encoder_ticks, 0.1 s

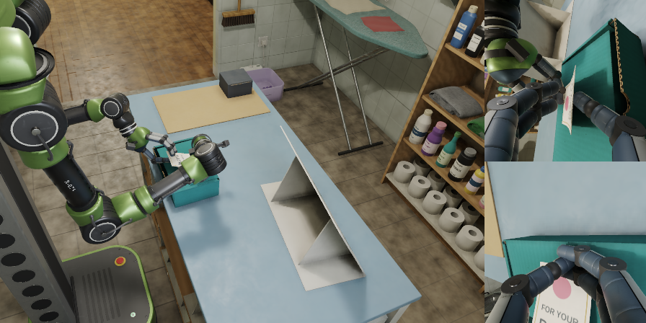R joints -7 3 106 66 -85 103, 507 -8 88, 16 47 -87, 3 -88 -48, 0, tips 0 2 141, 12 0 144, -12 -4 143. L joints -21 -27 135 21 -81 -9, 396 10 125, 71 -63 -32, -42 -1 -91, 15, tips 0 17 146, 12 -15 147, -12 -16 146. Torso joints 619. Base. Camera 190 -946 1025, 32 65 -69, 92 -40 6
1974,2086,3256,2797,1077,3224,0,0,2,141,12,0,144,-12,-4,143,1813,1739,3586,2290,1125,1942,15,0,17,146,12,-15,147,-12,-16,146,619,0,0,2048

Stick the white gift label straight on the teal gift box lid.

1969,2076,3286,2789,1082,3248,0,0,24,126,12,-18,133,-12,-19,132,1830,1759,3585,2312,1070,1947,15,0,17,146,12,-15,147,-12,-16,146,619,0,0,2048
